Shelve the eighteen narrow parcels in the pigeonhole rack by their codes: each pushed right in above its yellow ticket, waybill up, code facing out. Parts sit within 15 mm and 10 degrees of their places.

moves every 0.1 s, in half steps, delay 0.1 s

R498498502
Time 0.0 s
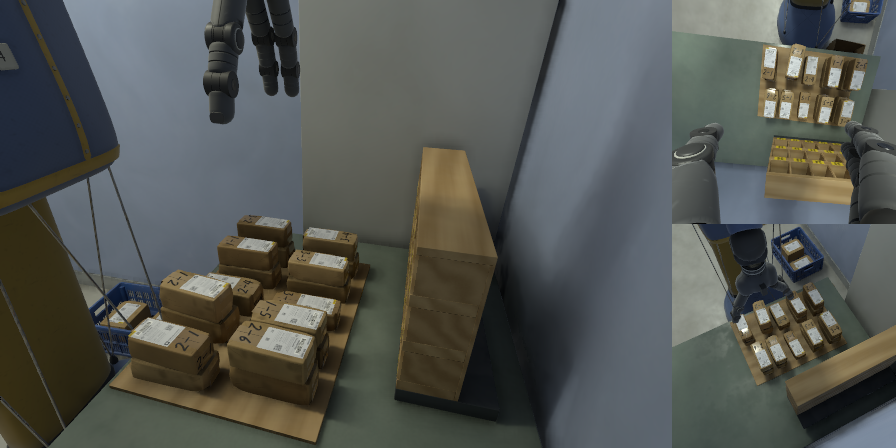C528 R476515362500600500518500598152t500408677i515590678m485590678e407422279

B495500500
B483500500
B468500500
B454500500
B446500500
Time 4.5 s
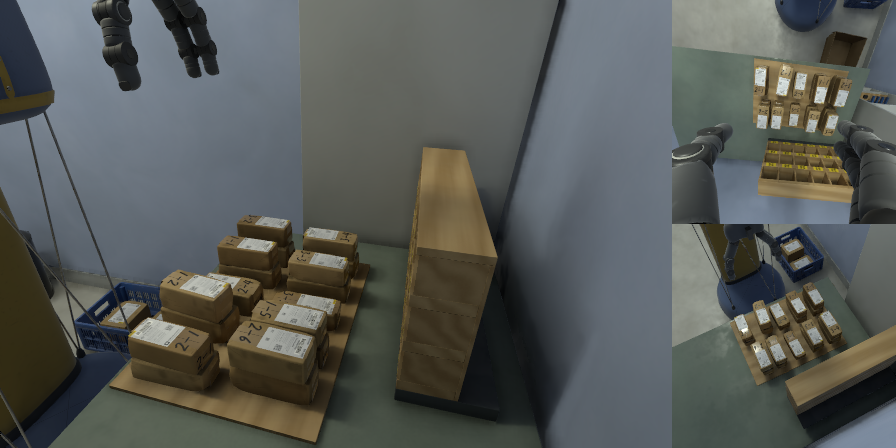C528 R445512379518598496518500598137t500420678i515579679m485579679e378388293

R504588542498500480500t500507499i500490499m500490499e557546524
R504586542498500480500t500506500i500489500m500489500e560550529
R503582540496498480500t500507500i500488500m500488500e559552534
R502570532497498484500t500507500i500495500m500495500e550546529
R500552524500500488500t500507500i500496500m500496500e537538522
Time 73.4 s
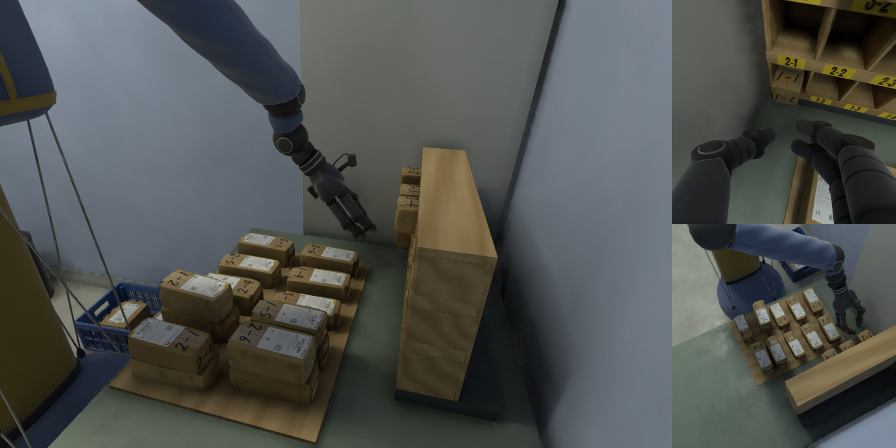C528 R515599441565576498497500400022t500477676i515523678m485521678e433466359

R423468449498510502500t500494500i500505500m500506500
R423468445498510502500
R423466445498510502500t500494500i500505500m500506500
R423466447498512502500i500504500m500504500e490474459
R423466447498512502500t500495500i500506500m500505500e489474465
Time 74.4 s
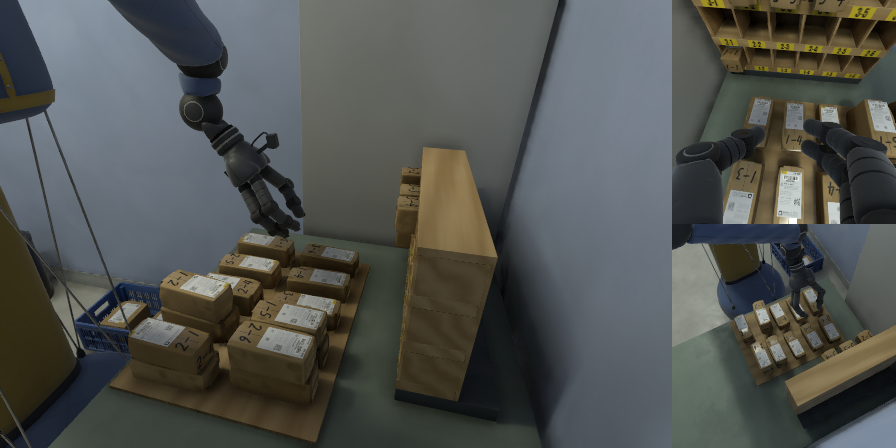C528 R475583413562578488480501402049t500463676i515535678m485535678e427452335

R413504449498508500500t500497500i500503500m500503500
R413508449498508500500e496504489
R413510449498508500500t500497500i500503500m500503500
R414508451498508500500i500502500e505484517
R415506451498508500500t500497500i500503500m500503500e511468537
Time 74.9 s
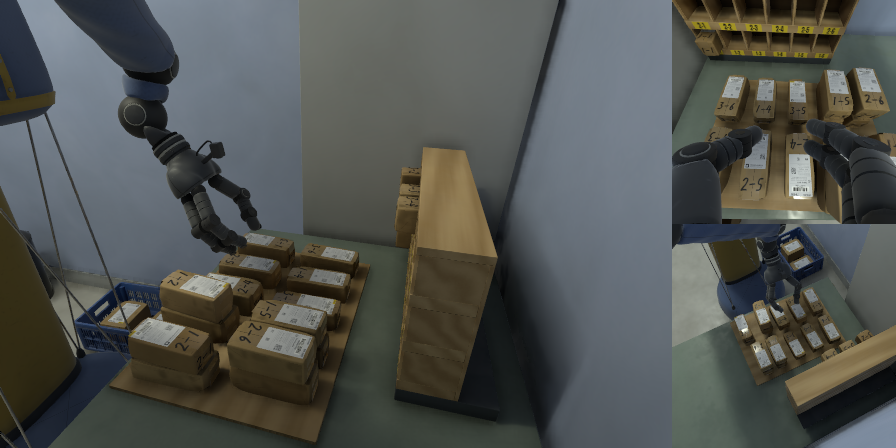C528 R453585399561577484474501403056t500460676i515539678m485539678e425452330

R414508453496506499500e515460558
R414510451496508501500t500497500i500503500m500503500e516470562
R420506452498508500500t500498500m500502500e513480561
R433504458498506500500e512488553
R447506469498504500500e510492551
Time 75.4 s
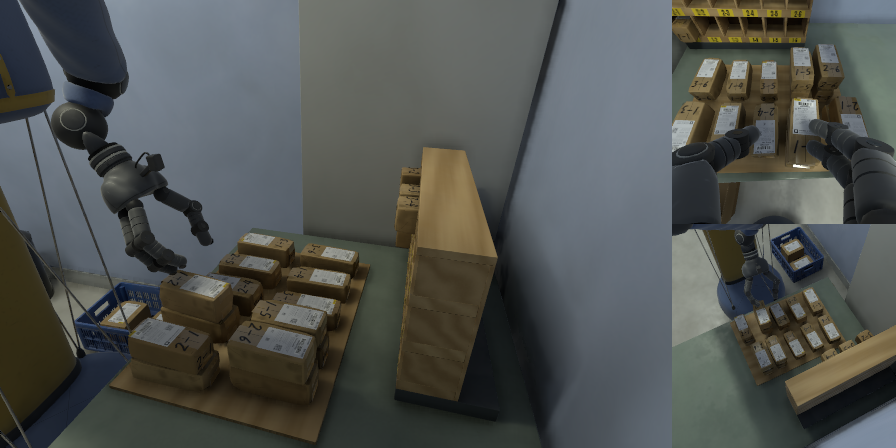C528 R432587386561577481469501405063t500456676i515542678m485542678e429444344

R470500483496504501500e508486541
Re504494520
R496498503498502500500
hold
hold
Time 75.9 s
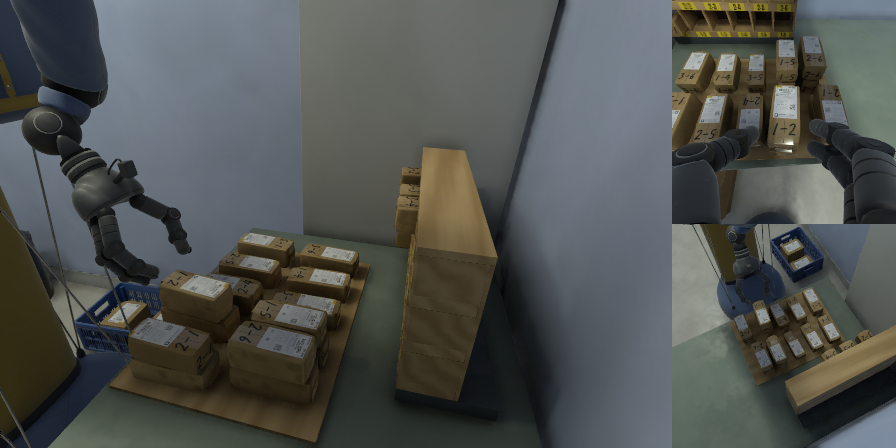C528 R425588381561576479467500406064t500456676i515543678m485542678e431442354

R498506500
R500516500
R504528499
R508534499
R506532497
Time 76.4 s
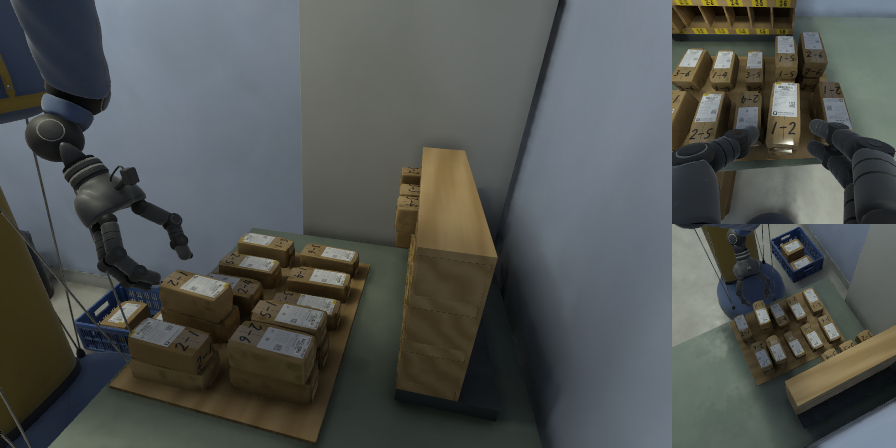C528 R426591381561577478467500406064t500456676i515543678m485542678e431446353

R506528497
R504522499
R504520501
R503514504
R502508502
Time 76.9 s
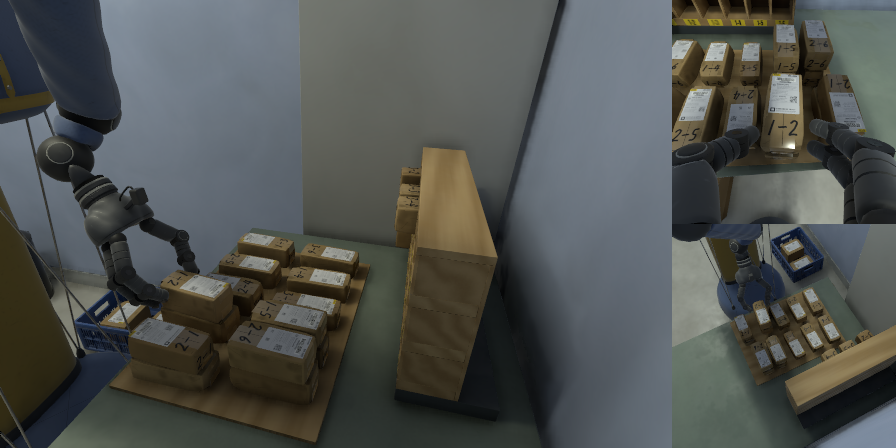C528 R428599380561576478467500406064t500456676i515543678m485542678e431453349

R500502502
hold
hold
Rt500504500i500496500m500496500
Rt500512500i500488500m500488500
Rt500504499i500496499m500496499
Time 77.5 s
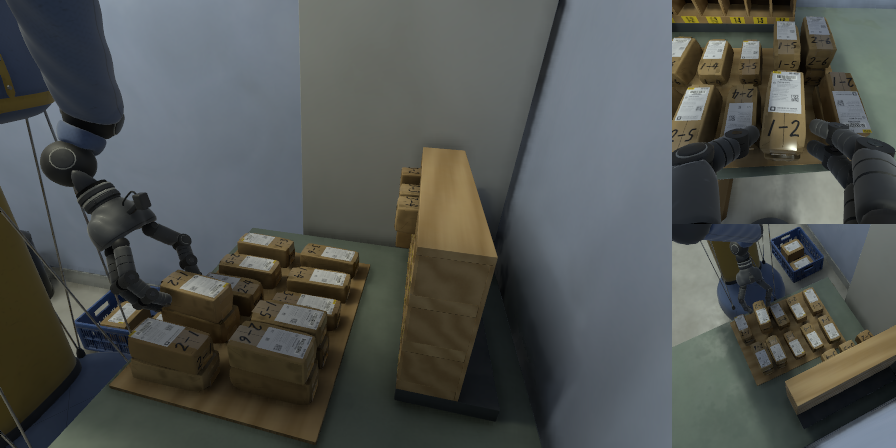C528 R429601380561577479467500406063t500456676i515542678m485542678e430454347

Rt500502500i500498500m500498500
Rt500504499i500497499m500497499
Rt500512498i500491498m500491498
Rt500518496i500486497m500486497
Rt500518495i500486497m500485497
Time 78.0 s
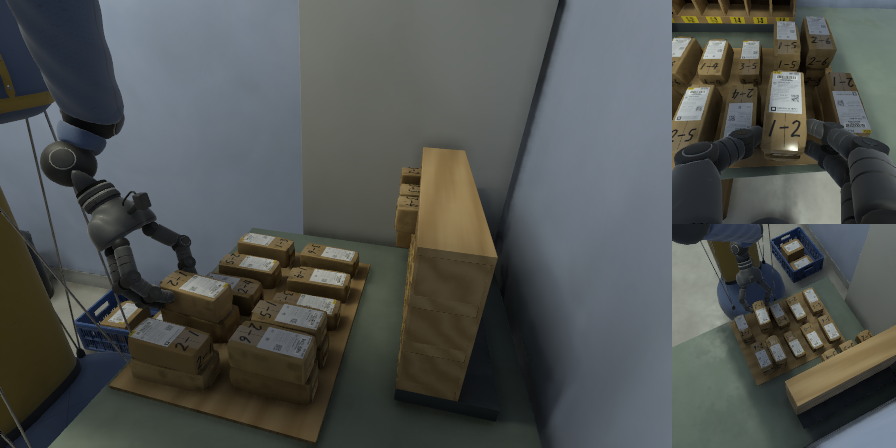C528 R429601380561577479467500406049t500464676i515535678m485536678e430454347

Ri500486497
Ri500486497
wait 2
R499490504e497488493
R501480504
R505466505
R509454506
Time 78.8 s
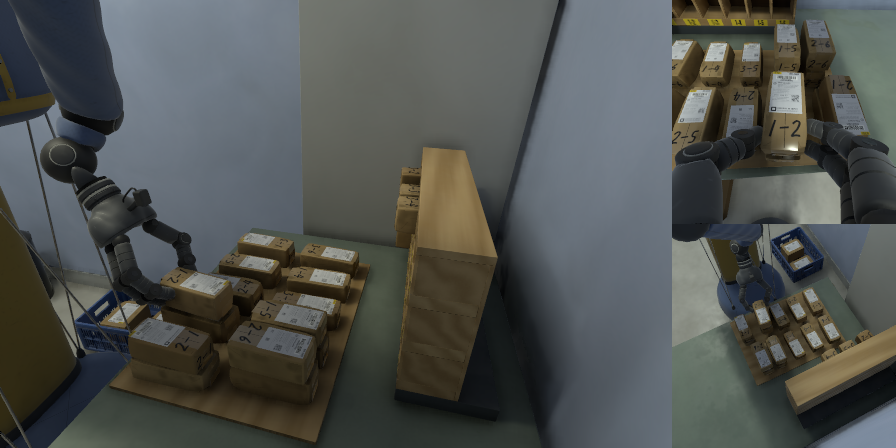C528 R429598380561577479467500406048t500464676i515535678m485535678e430452348

R519452515
R529458525500498500500
R544468539500496502500
R559478552500494502500
R568484558500492500500e492512459
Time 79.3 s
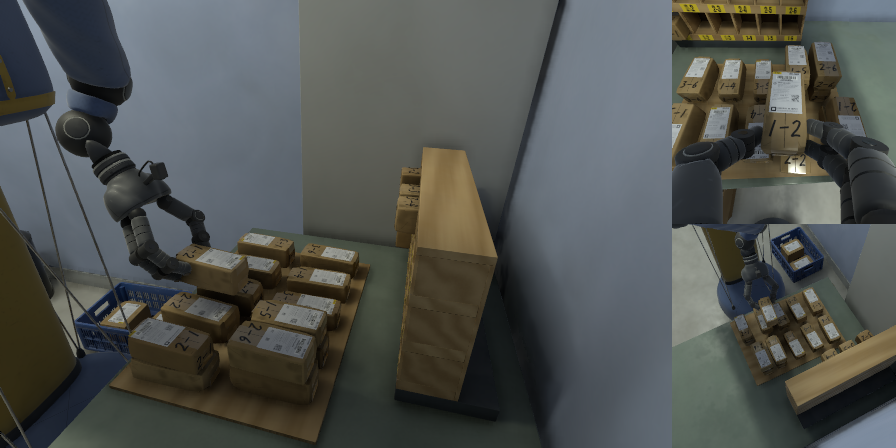C528 R437589386560577480468500405048t500464676i515535678m485535678e428441345

R568486560500492500500e492522459
R566486559500494500500
R567488563502492500500e495522474
R569486564502492500500e495536462
R570494558502492502500e497534474
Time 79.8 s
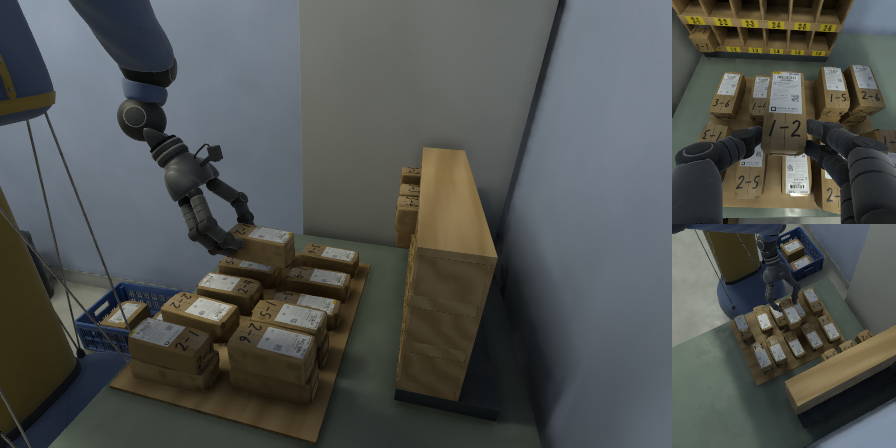C528 R456586401561578483474499403048t500464676i515535678m485535678e428443341

R573502555e501524496
R575508553502494500500e503520506
R574514549500494500500e504520509
R576518547500494502500e504522511
R578518544502494502500e507522515
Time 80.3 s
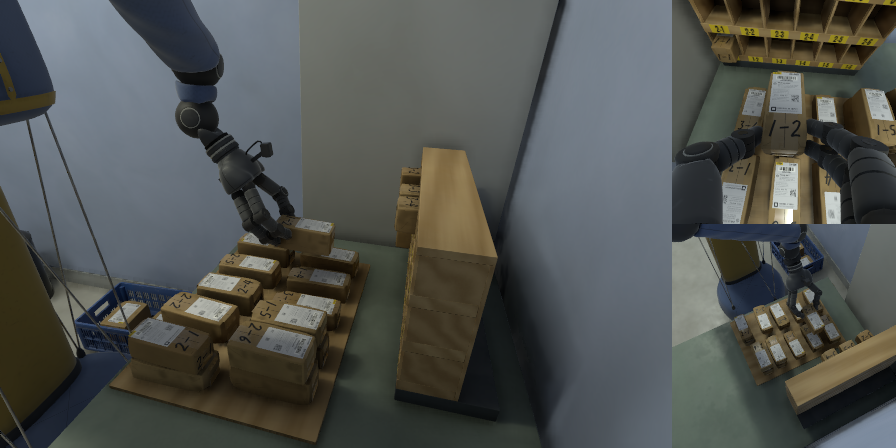C528 R476588414560579486479499402048t500464676i515535678m485535678e429449342

R577518543502494502500
R575518541502494500500
R574520537502494500500
R568524528
R566524518500496500500
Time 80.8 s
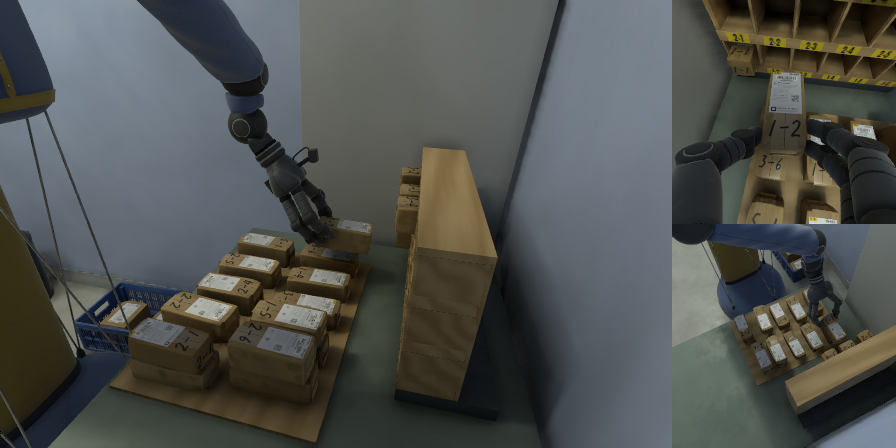C528 R496594425559580489483499401048t500464676i515535678m485535678e431454349

R561524509
R555522502
R541518500502498498500
R527510501e500528492
R510504500e498526488
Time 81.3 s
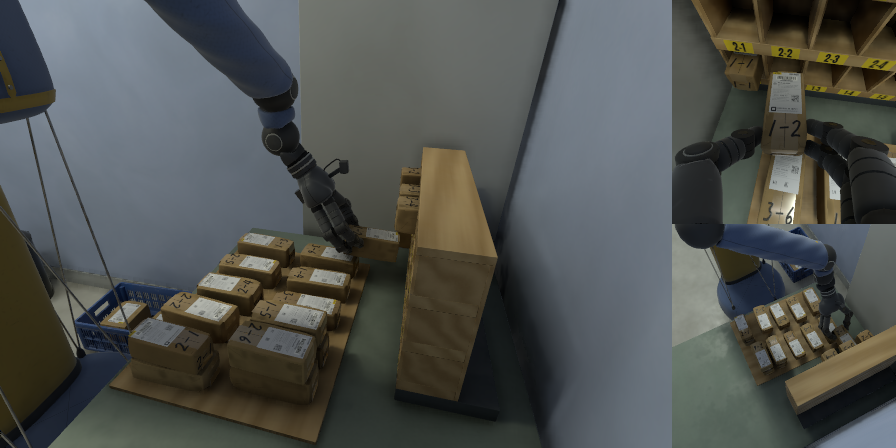C528 R511600426559580491485499401048t500464676i515535678m485535678e432460354

hold
R496498503
hold
R501498504
R507498503500500498500
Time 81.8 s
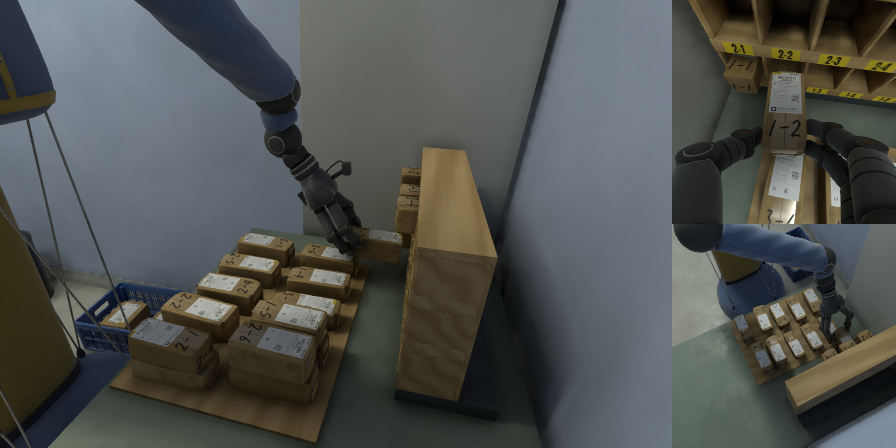C528 R512600426559580491485500401048t500464676i515535678m485535678e432463352

R516500501499500496500
R528500497501500496500
R540502495501500494500
R546502493499500494500
R546502495499500494500
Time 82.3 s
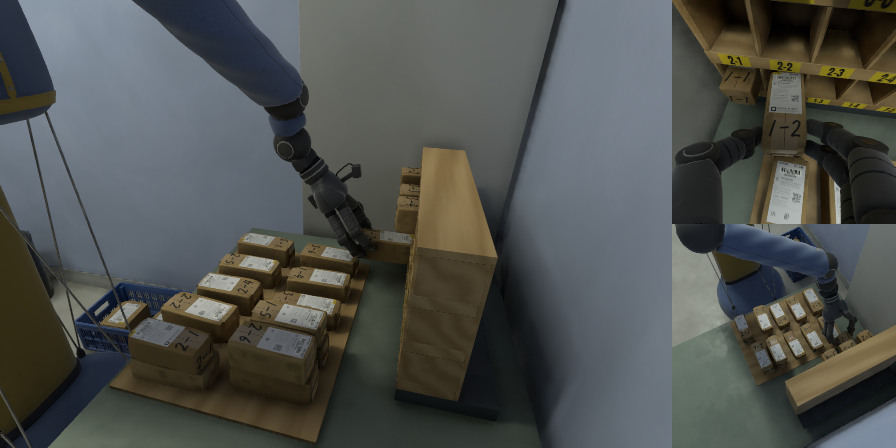C528 R519601425562578491485501401048t500464676i515535678m485535678e432464353

R544500496499500494500e498530502
R542500496e496544489
R535502493e497538493
R529502494501500496500
R522498500
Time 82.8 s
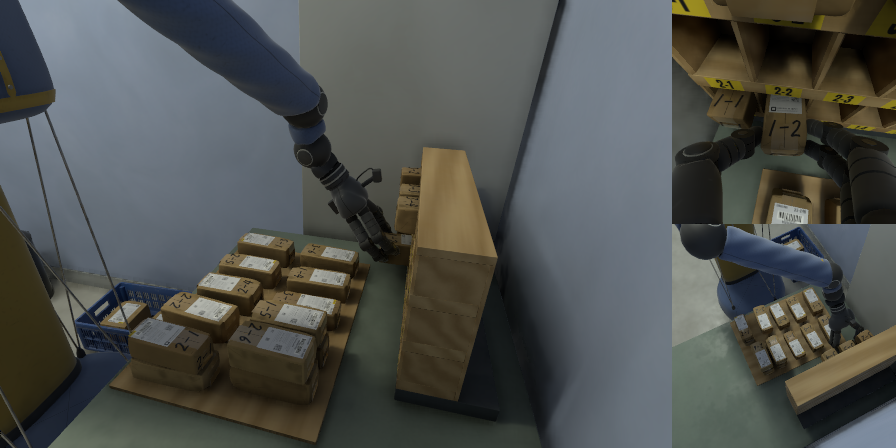C528 R531602423564576490485500401048t500464676i515535678m485535678e432471353

R513498504500500498500
R505498503
hold
hold
R498496500
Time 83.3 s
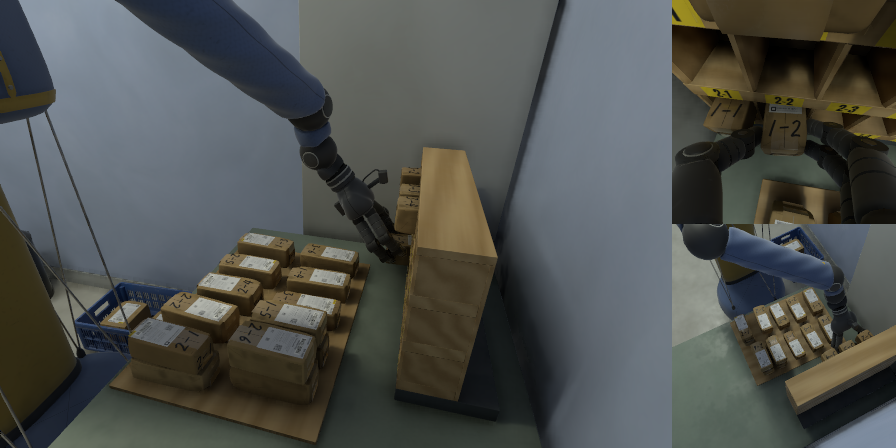C528 R533603423565576491485501401048t500464676i515535678m485535678e432472354

hold
hold
Rt500509498i500493499m500493499
Rt500499500i500499500m500499500
Rt500498500i500501500m500501500
Rt500498500i500503500m500503500
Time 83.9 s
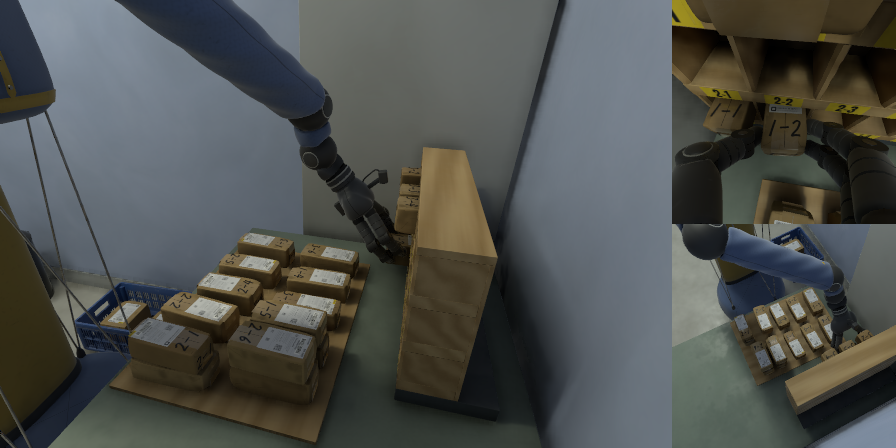C528 R533603423565576491485501401050t500463676i515536678m485536678e432472354

Rt500498500i500503500m500503500
hold
hold
Ri500501500m500501500
R493498503
R481498506
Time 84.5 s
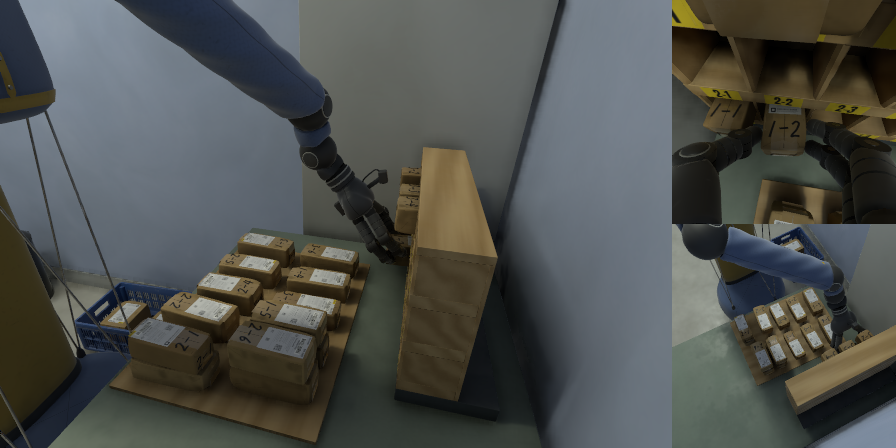C528 R533603423565575491485501401056t500460676i515539678m485539678e432472354

R465498507t500499500
R453496509i500501500
R451496509m500501500
R459498510
R473502509t500504500i500495500m500495500
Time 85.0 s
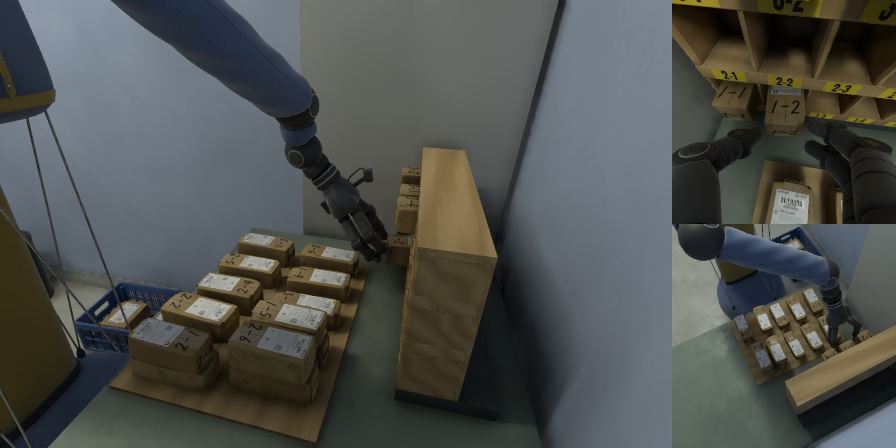C528 R525602425565575491485501401057t500459676i515539678m485539678e431471351

R490504510500502502500m500495500
R499508514498506502500t500512500i500488500m500488500
R503510518498508502500t500511500i500488500m500488500
R504512522498508502500t500511500i500488500m500488500
R507510515498508502500t500511500i500488500m500488500
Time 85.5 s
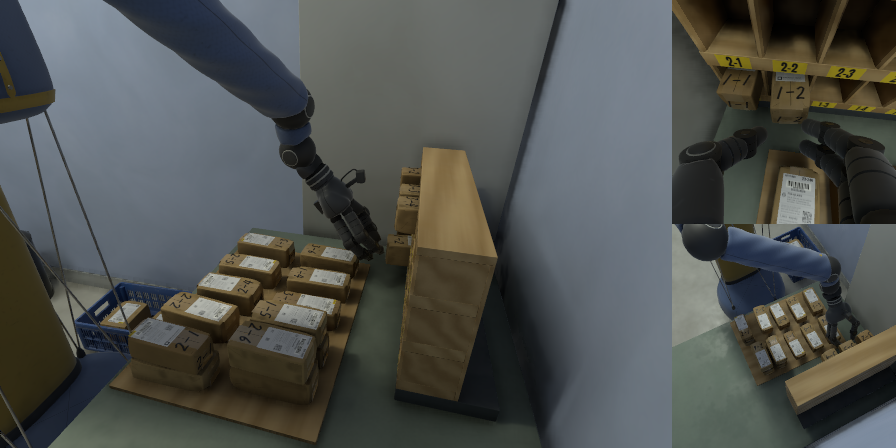C528 R522605427564576488482500402038t500469676i515529678m485529678e432474354

R510506510t500505500i500497500m500497500
R514502508500502500500t500505499i500496499m500496499
R517498505t500510496i500491497m500492497
R517498505t500516494i500486496m500487496
R517496503t500514494i500488496m500488496
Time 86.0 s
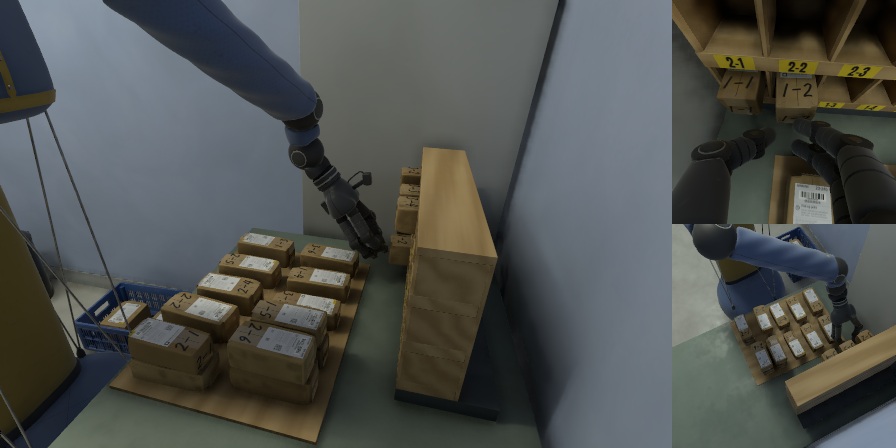C528 R525607429562577486478500402016t500481675i515519677m485519677e432477360

R513496504t500510496i500491497m500491497
Rt500506499i500494499m500494499
Rt500503501i500496500
R500496502t500502501i500497500
Rt500488506i500510505m500509504
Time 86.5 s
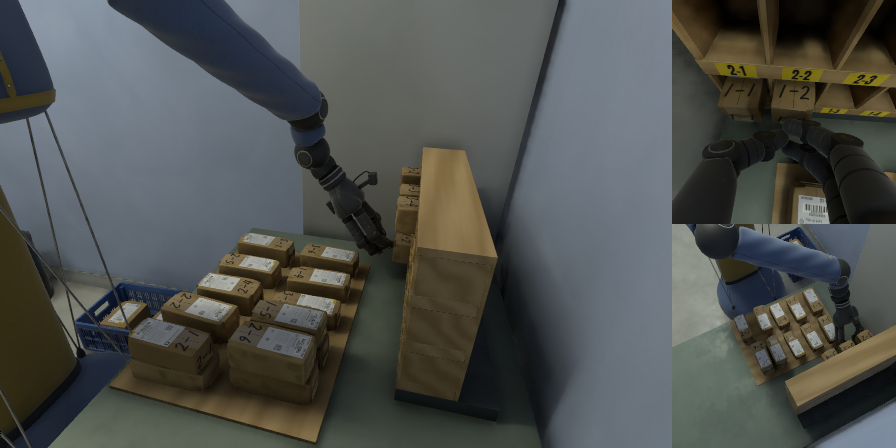C528 R528606430562577486478500402000t500494672i515507675m485507674e432477361

Rt500489505i500512505
R496494503502502500500t500489504i500515505
R488486502504506501500i500513504m500504501
R470474502511514502500t500495500i500513502m500504500
R450462503517520505500i500506500
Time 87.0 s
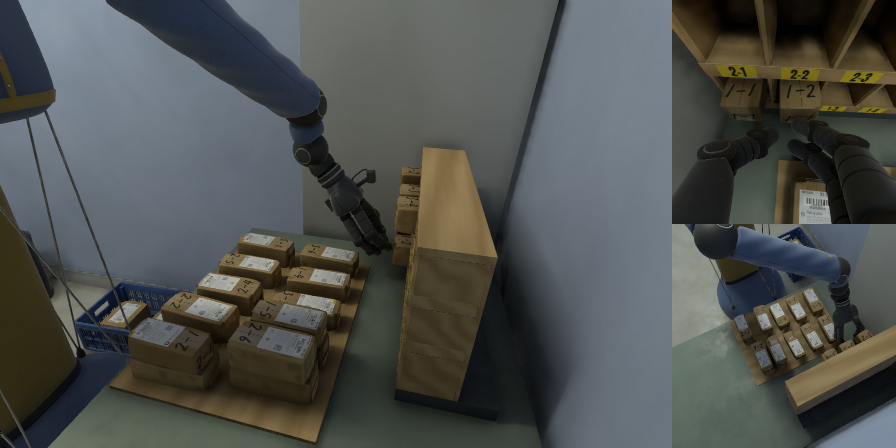C528 R526605430562577486475502403014t500482677i515521680m485516678e432477360

R442458505520526507500t500496500i500500499m500505500
R446460504518530507500t500497500i500497498
R456470504516532509500t500497500i500498499m500504500
R466480504516534509500
R472484501514536510500t500497500i500501500m500503500
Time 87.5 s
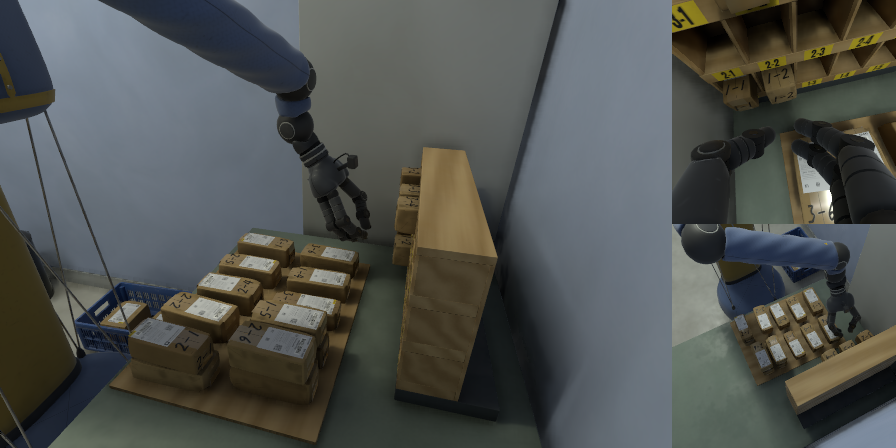C528 R513596430554583485452515414022t500477676i515522678m485522678e431476352

R474486501514536510500t500498500
R474486501514534510500t500497500i500502500m500502500
R473486499514534510500i500502500
R473486499514536510500t500498500i500503500m500502500e501500508
R475486499514536510500e504482511
